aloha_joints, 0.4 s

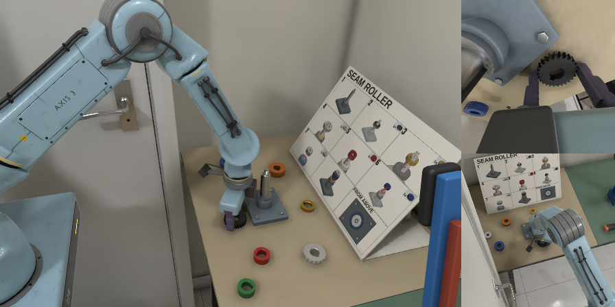R joints -19 51 -8 104 6 30 25, 559 123 15, 0 0 -100, -51 -86 -1, 55. Torso joints 542. Base. Camera 384 -504 668, 20 78 -60, 97 -24 0
[-0.336, 0.885, -0.136, 1.810, 0.112, 0.530, 0.428, 0.76, 0.542, 0.000, 0.000, 0.000]

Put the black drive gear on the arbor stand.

[-0.341, 0.868, -0.142, 1.813, 0.105, 0.549, 0.427, 0.63, 0.542, 0.000, 0.000, 0.000]
